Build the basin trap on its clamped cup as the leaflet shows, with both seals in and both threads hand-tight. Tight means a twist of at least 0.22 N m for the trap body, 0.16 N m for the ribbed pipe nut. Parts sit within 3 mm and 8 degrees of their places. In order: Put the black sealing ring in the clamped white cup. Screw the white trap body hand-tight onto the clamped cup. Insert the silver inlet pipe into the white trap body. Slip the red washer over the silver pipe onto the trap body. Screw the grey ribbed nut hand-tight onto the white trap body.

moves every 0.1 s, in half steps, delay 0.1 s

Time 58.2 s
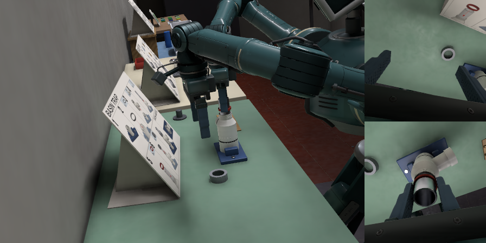C520 R517610555500600500510500600038e541538623 L500594490498600501488499599110e545552432

R500510500
hold
hold
hold
R500500500498500499518 L500500500500500500460
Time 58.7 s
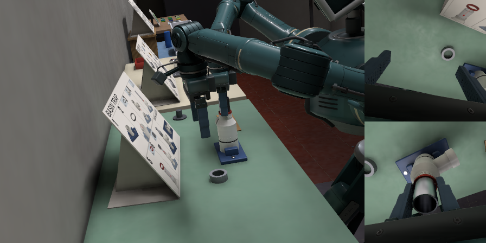C520 R517612555500600500510500600038e540539623 L500594490498600501488499599110e545552432

L500500500500500500460
R500500500500500500500 L500500500500500500460
L500500500500500500467
hold
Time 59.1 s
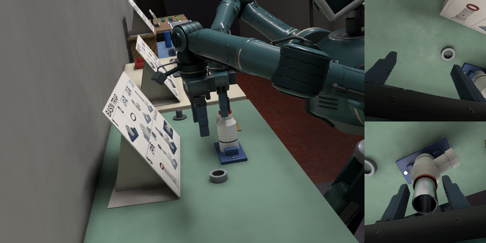C520 R517612555500600499510501600056e540540624 L500594490498600501488499599087e545552432

hold
hold
hold
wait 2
R500486500 L502504510500490500500
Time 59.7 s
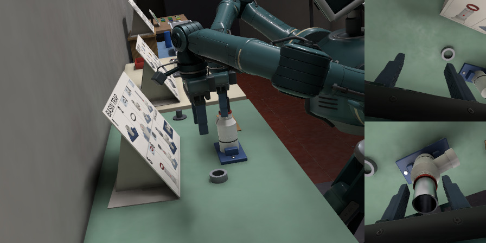C520 R517612555500600499510501600056e540539624 L500594490498600501488499599068e545552432

R500462500 L507510525500474500500
R499438506 L512524542500450500500
R502422516 L514542554500422500500
R505430544e534500538 L515560556500400500500e487494531
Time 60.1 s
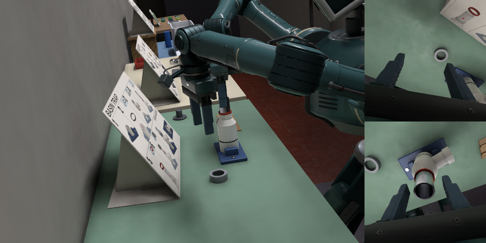C520 R517602555500600499510501600056e542537624 L501598497498600500462499593068e544552434

R508454577e543526566 L516570555500388500500e486494533
R512478605e553548584 L515576552500382500500e483496534
R512492614e557560585 L513580547500380500500e483502534
R513498612e556568578 L511580540502384501500e483504534
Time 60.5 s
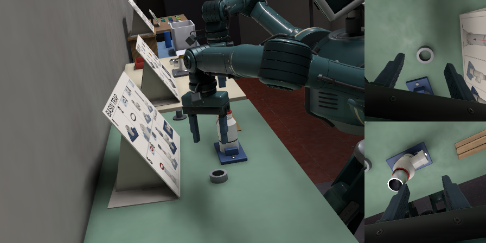C520 R519593575500600498510502600056e555545641 L503615510499600498403500526068e539551443

R513502612e555576569 L511582535502388501500
R513504612e552584561 L508572527500406500500
R511506611 L506552518500434500500
R508508593 L502532510500460500500
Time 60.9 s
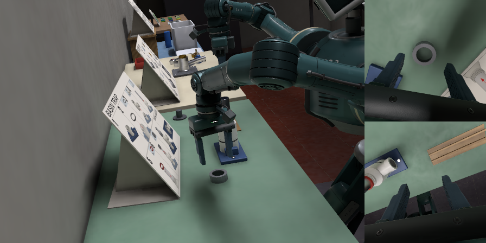C520 R522594596500600498509502600056e563558652 L503629515500600497406499465068e537553449

R506508561 L501514503500482500500
R504504536 L500502500
R502502527
R502504527
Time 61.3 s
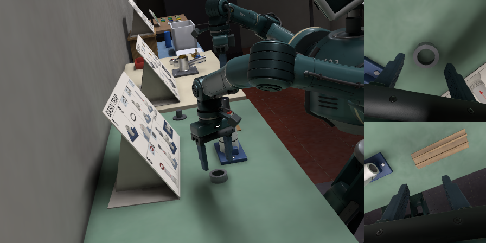C520 R523595608500600499510501600056e569569657 L503632516501600497412499453068e536553450

R502504527
R502502527e515514506
R502502527e520502504
R504502526e525502507
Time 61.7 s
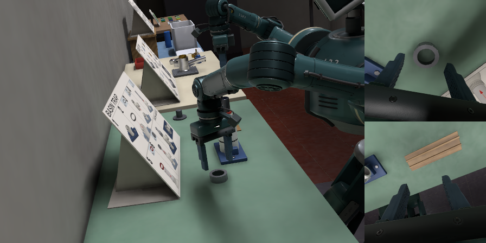C520 R524595614500600499510501600056e572573658 L503632516501600497412499453068e536553450

R504504526e522504505
R503504528e522504505
R502504527e523498503
R501504522e518500503
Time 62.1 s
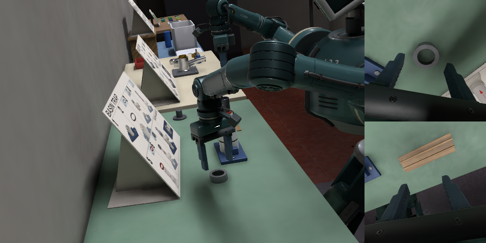C520 R524596620500600499509501600056e577574659 L503632516501600497412499453068e536554450

R502502512
hold
hold
R502500501
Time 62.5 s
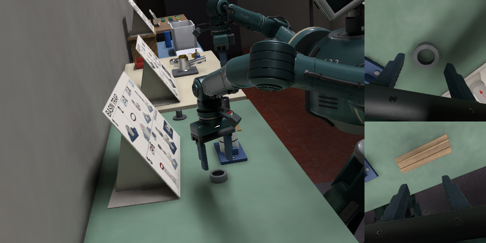C520 R524596622500600499510501600056e578574659 L503632516501600497412499453068e536553450

hold
R500500500
L500504500500496500503
L498518499500486500500
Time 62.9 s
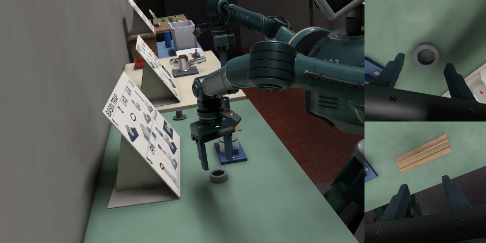C520 R525596622500600499510501600056e578574659 L503632516501600497412499452069e536553450

L498530499500476500497
L498538499502464501500
L500536500502458501500
L500532500499464502500
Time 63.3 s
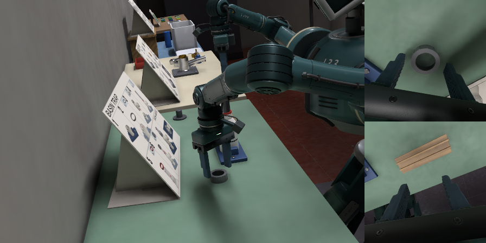C520 R524596622500600499510501600056e578574659 L503639515501600498426500433066e535556451

L499522502499476502500
L500510500500488500500
hold
hold
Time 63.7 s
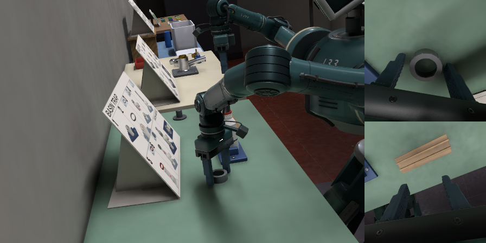C520 R524596622500600499510501600056e578574659 L503642515501600498434499425066e534556452

hold
L500500500500500500474
hold
hold
hold
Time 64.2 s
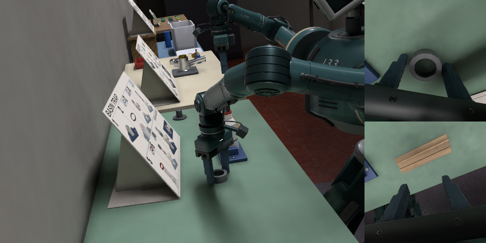C520 R524596622500600499510501600056e578574659 L503642515501600498434499425055e534556452

hold
hold
L499490502500498500500
L499466502500490500500
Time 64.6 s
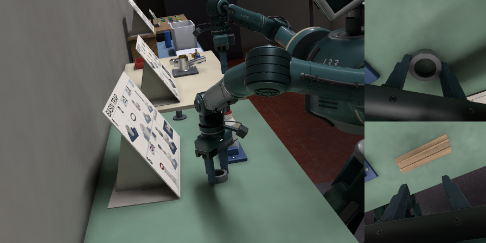C520 R524596622500600499510501600056e578574659 L503642515501600498434499425048e534556452

L500436504500474500500
L504410510500448500500
L508396523500424500500e533432520
L509392534500402500500e536426537
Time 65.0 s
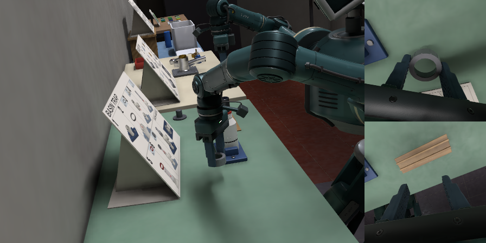C520 R524596622500600499510501600056e578574659 L503627516501600499457499410048e537550452

L511394546498388499500e537430551
L515400556501382498500e539434562
L519410567501380498500
L524422577500382500500
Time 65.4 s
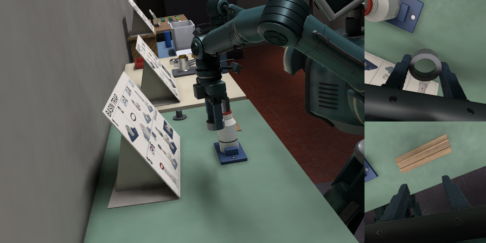C520 R525596622500600499510501600056e578574659 L506605524502600500536499407048e545534462

L527436590500382500500
L528460597500390500500
L527480594501402498500
L522502577502428501500e509510565
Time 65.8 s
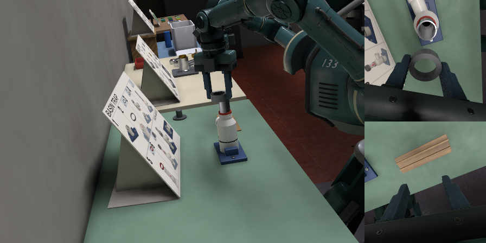C520 R525596622500600499510501600056e578574659 L514593545502600501595499470048e555526486

L515510552502454501500e499514539
L506508522
L500502504500494500500
hold
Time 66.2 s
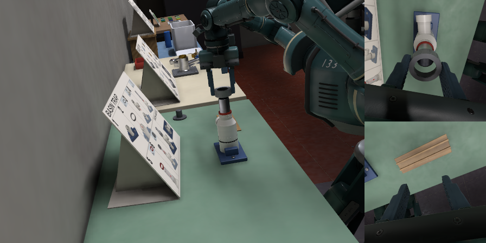C520 R525596622500600499510501600056e578575659 L517595552501600502600499491048e555528491

L500500500500500500500
L500504500
L500516500
L500526500
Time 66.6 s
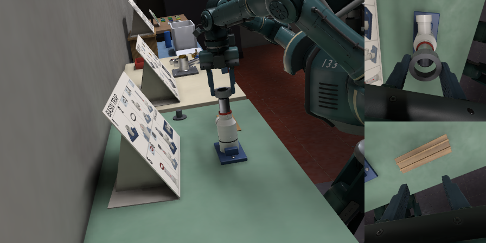C520 R525596622500600499510501600056e578575659 L517595552501600502600499491048e555528491

L499530502
L500526500
L500518500
L500510500
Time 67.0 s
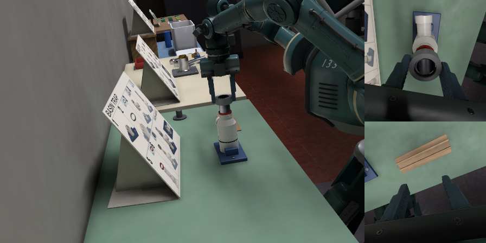C520 R524596622500600499510501600056e578575659 L517601552501600502600499491048e554529492

hold
hold
hold
L500512500
L500524500
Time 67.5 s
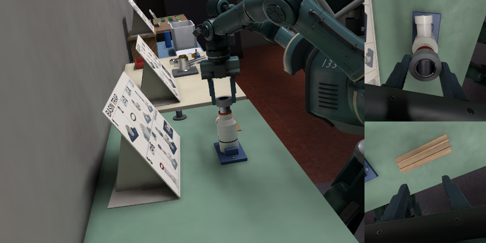C520 R524596622500600499510501600056e578575659 L517602552501600502600499491048e554530492

L501532498
L501530498
L500524500
L502520501
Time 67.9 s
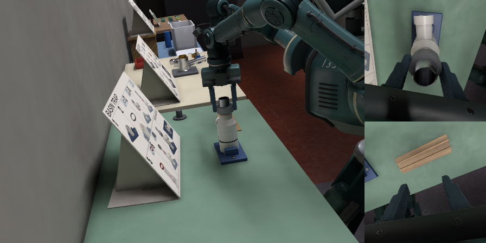C520 R524596622500600499510501600056e578575659 L517608552501600502600499491048e553531492

hold
hold
L503504499501528498500
L503504499501560498500e471522477
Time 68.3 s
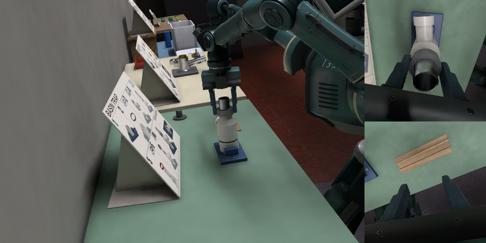C520 R524596622500600499510501600056e578575659 L516610552501600502599499489048e552532492

L500504500500590500500
L500504500500612500500
L500504500500622500500
L500504500500624500500
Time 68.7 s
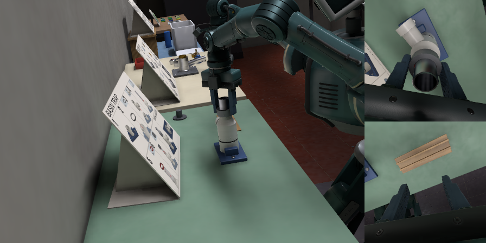C520 R525596622500600499510501600056e578575659 L515610552502600501570499429048e546536488

L500504500500624500500
L500504500500624500500
L500504500500624500500
L500504500500626500500
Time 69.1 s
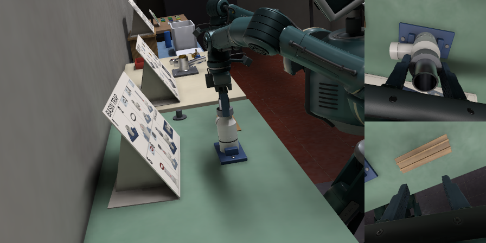C520 R525596622500600499510501600056e578575659 L514610554502600499489499401048e540543484

L500502500500624500500
L500502500500624500500
L500502500500626500500
L500502500500624500500
